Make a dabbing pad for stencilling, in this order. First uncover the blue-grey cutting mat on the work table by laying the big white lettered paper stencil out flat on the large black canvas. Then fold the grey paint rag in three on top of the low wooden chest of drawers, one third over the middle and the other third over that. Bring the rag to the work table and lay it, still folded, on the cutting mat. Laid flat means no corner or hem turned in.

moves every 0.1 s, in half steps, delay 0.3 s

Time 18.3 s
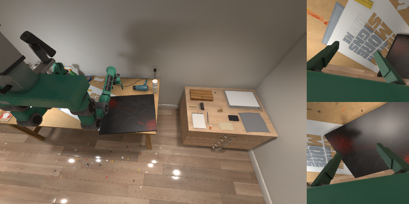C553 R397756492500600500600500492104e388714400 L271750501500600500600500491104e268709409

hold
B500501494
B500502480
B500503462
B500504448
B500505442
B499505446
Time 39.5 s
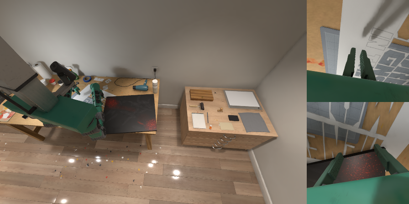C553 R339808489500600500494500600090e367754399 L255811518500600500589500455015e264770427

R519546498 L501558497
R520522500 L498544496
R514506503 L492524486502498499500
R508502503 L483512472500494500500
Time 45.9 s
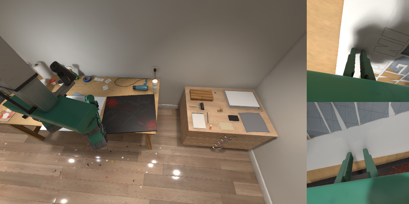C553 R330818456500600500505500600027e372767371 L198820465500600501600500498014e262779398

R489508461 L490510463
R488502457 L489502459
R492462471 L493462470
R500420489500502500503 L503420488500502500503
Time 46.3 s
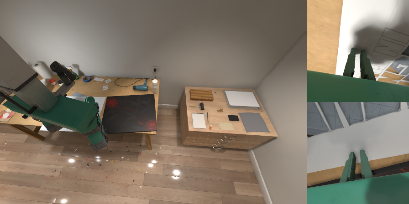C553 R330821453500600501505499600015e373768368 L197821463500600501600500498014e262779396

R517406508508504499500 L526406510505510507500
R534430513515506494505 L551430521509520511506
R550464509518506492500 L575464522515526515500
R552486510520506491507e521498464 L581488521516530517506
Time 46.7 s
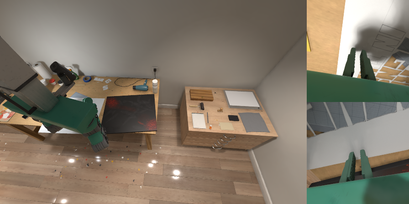C553 R328814447500600501505499600015e374767366 L196814457500600500600500497015e263777395

R551498512523506492500e512496477 L578498525519532518500e547514433
R548498516523508492503 L574498529519532518500
R548498514523508492500 L573498527519532518500
R549500511523508492500 L575500526519532518504
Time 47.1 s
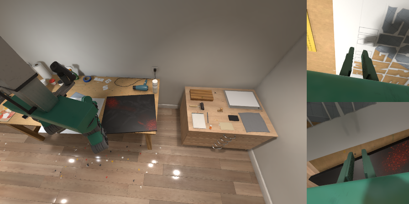C553 R336805449505599512509488599022e377765361 L209805461491599510598511482023e271777388

R547498512523506492500 L574500524518532516500
R547500512523506492505 L572498525518532516503
R544498511521506493500 L570496526519532518500
R544498511520506491500 L570496526519532518500
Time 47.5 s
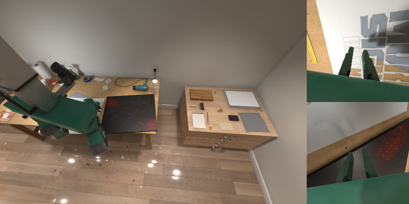C553 R346804452511596527513472595025e381767353 L224804467482595526589527463027e277778373

R544498511520508491500 L572498525519532518500
R544498511521508493504 L571498523519530518505
R544496511521506493500 L571496523518532516500
R544496511521506493503 L574496524519532518503
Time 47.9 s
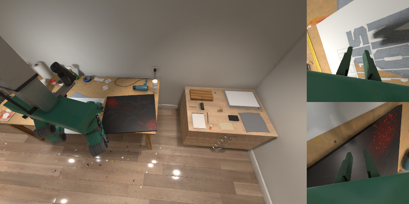C553 R355804454517590540515457589030e385769346 L238803472478588542574543449030e277777359

R544498511521506493500 L574496524519532518500
R546496510523506492500 L574496524521532517500
R546496510522506490500 L574494524518532516500
R546496510520508491505 L578496525519534518505
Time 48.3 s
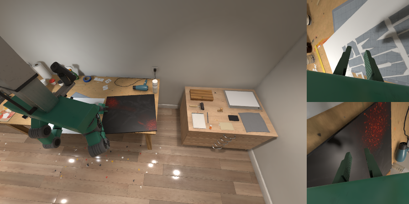C553 R364803456523583551516445582037e387770339 L253803476478579557556558441037e268774348

R544496511521508493500 L578496525519532518500
R546494510523508492503 L578496525519532518503
R550494509523506492500 L582494523519532518500
R550494509523506492503 L584496522519532518503
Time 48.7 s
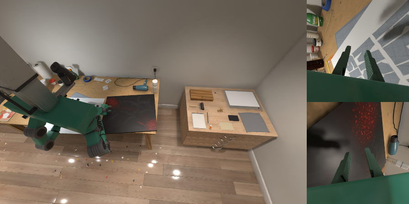C553 R374802458530573562517432572041e389771333 L268802481483569571534571439042e256773346

R551494511523508492500 L588494522519532518500
R551494511523508492503 L589494524519534518503
R553494512525508491500 L592494525519534518500
R552494508522508490500 L588498521516530517500
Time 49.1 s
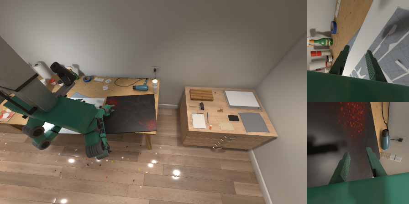C553 R383801460537561570516422560047e390771327 L284801486492557582512582444048e246774350

R533496505515504494500 L558498512511520510500
L524498505
R500500500
hold
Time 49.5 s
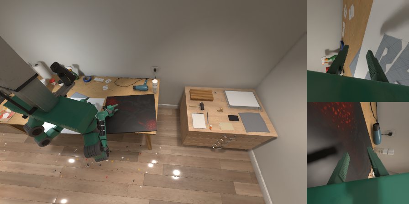C553 R394800462544547577514412546050e388772322 L302800490504546589489589455051e243778359

hold
hold
hold
R498500501
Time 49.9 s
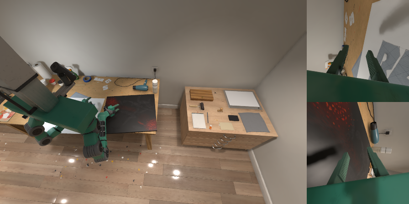C553 R395800463545544578513411543050e388772321 L305800491507544589486589457051e242779360

hold
hold
hold
B498501501
B492503503
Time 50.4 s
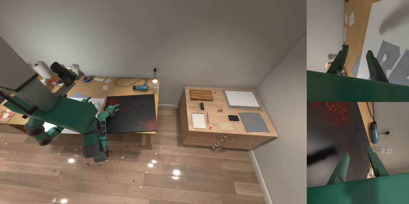C553 R395800463545544578513411543050e388772321 L305800491507544589486589457051e242779360

B484507505
B476512508
B468515511
B461518514
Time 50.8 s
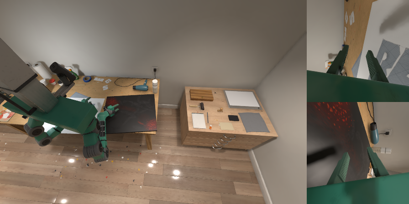C553 R394800462544544578513411543050e387772321 L304799490507544590487589457051e242779359

B455521516
B448524518
L497502497 B443526519
B439528521
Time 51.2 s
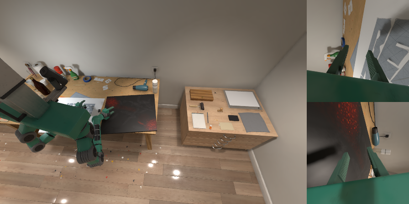C553 R380800453542544579512411544050e379772312 L289800477504544590488589457051e233779346

B437529522
B435529522
B435529522
B436529522
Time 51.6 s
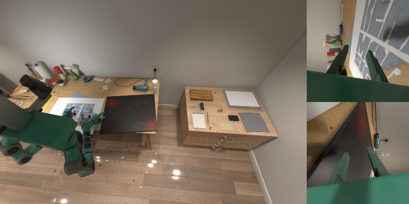C553 R357800435537544582509411545050e365772296 L265800454498544590491589456051e217779321

B437529522
B440527521
B444525520
B449524518
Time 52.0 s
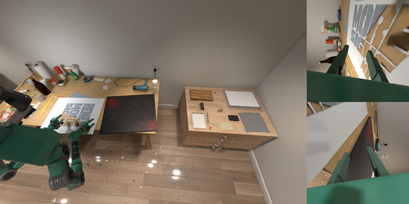C553 R333800414532544584506411545050e350772276 L240800427493544589493589455051e201779292

B455521515
B461518513
B468515511
B476511509
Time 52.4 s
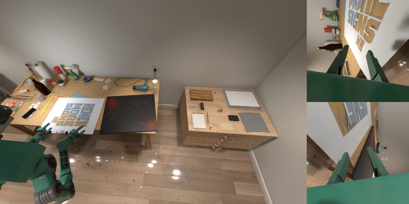C553 R313800395527545585503411545050e339772258 L220800403488544589496589455051e189779265

B485507506
B493503502
hold
hold
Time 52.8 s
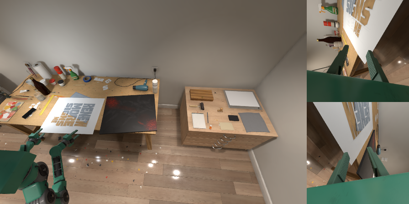C553 R303800385524545586502411545050e332772247 L209800389485544588497589455051e182779248

hold
hold
R501538502506500499500e501520497 L501538502506500499500e500498500
R503572507513500499500e501518497 L502572505513500499500e495506498
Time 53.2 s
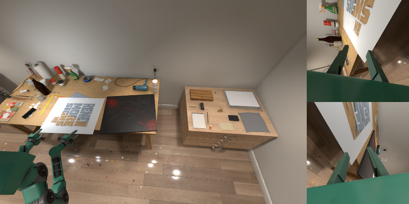C553 R303800384524544586502411545050e331772246 L209800389485544588497589455051e181779246

R503588516515500500500 L503590512513500499500
R502572525513500501500 L504572524513500499500
R502546540509500500500 L504548540511498500500
R504522549506500499500 L502524549
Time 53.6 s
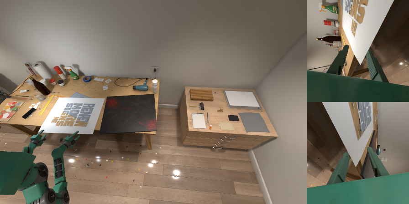C553 R303809385524540589502409541050e331774245 L209809390485540591498591460051e181779246

R503508551 L502508549
R502506545 L500504546502500499500
R499502529 L501504528
hold
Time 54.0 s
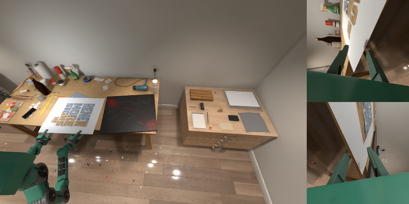C553 R304817393524534591502406535050e327779250 L210817398484534593498594465051e184784251

hold
R501500497500500500460 L500500496498502501460
R500500500502500499460 L500500500500502500460
R501500502502500499460 L501498502500500500460
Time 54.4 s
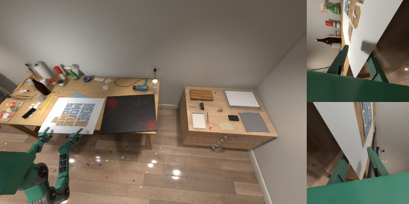C553 R304818398524534591502406535050e324781254 L210818403484533593499594466051e187786256

hold
R500500500500500500460 L500498500500500500460
R500500500500500500460 L500500500500500500463
hold
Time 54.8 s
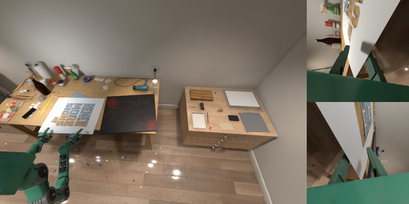C553 R304818398524533591501406534044e324781254 L210818403484534593498594466041e187786256

L500500500
hold
hold
hold
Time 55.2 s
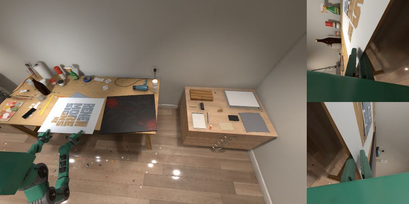C553 R304818398524533591501406534009e324781254 L210818403484534593498594466006e187786256

hold
hold
hold
hold
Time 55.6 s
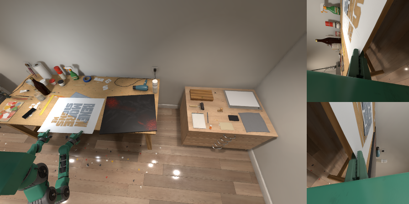C553 R304818398524533591501406534002e324781254 L210818403484534593498594466002e187786256

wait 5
R500456511496500502500 L500458511497500499500
R501414522494500501500 L501414522496500500500
R501386532492500501500 L501388532491500500500
R503392536489500500500 L501392537489500500500
R502394540485500500500 L502394540486500502500
R502398545481500502500 L503398547481500502500
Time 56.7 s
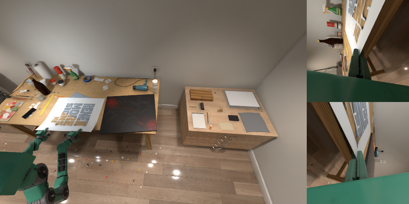C553 R304807401524536590502407536002e324780255 L210807405484535592498593464002e188786257

R501404552478500501500 L502404554477500502500
R501406556476500500500 L501406556474500500500
R502408558474500500500 L501408556474500500500
R503408556472500501500 L503408556474500500500
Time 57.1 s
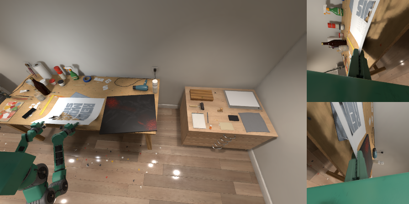C553 R305786409524545586503411546002e319778265 L211786413484545588498589454002e193786270

R503406556472500501500 L503406556474500500500
R504402553474500500500 L504402553474500500500
R503404551475500502500 L503406551475500502500
R502406549477500502500 L502406549475500502500
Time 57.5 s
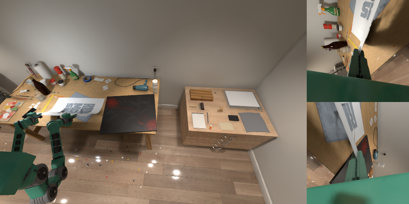C553 R305768420524560576503421561002e312772286 L211768425484560579497579439002e200783295

R502408545477500502500 L502408545477500502500
R501408543478500501500 L501406543478500501500
R504408540481500502500 L503410538480500500500
R505410535483500501500 L504410533482500499500
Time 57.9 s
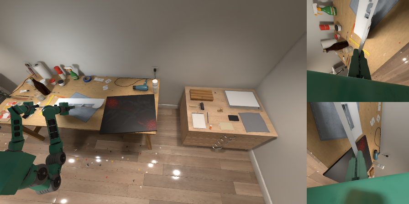C553 R306749431523572565503433574002e308758310 L212748435483572567496567426002e206768321

R506406528483500501500 L506410528483500501500
R508400523485500500500 L507404525485500500500
R511396519487500501500 L510398522487500501500
R512394517487500501500 L510394518487500501500
